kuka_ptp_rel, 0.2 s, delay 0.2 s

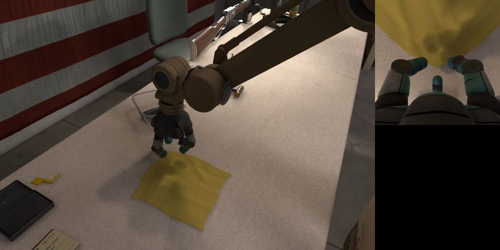R joints 4 54 133 0 90 -23, 671 -40 788, 0 0 -100, 94 33 0, 43, tips 0 -32 120, 28 16 119, -28 16 119. Torso joints 29. Camera 347 454 1297, 39 -70 -60, -86 -51 3

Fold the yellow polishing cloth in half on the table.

PTP_REL {A1 0.03, A2 1.23, A3 0.79, A4 0.00, A5 0.03, A6 -0.03}
GRIP(43.5)
